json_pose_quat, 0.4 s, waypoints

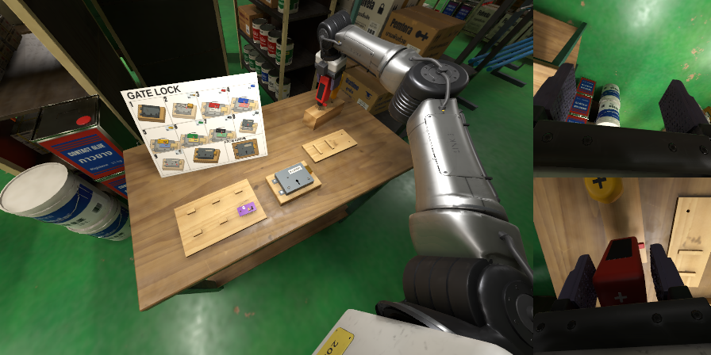R 585 -658 197, -1 -27 -96, -100 4 0, 58. L 46 519 444, 0 0 -100, 0 100 0, 94. Base. Head -39 58. Camera 213 -44 581, 41 -34 -85, -64 -77 0
{"right": {"position": [0.585, -0.658, 0.197], "rotation": [0.100, 0.688, -0.712, 0.095], "gripper": 0.058}, "left": {"position": [0.046, 0.519, 0.444], "rotation": [0.000, 0.000, -1.000, 0.000], "gripper": 0.094}, "base": [0.000, 0.000, 0.000], "head": [-0.689, 1.014]}

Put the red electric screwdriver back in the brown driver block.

{"right": {"position": [0.581, -0.652, 0.254]}}
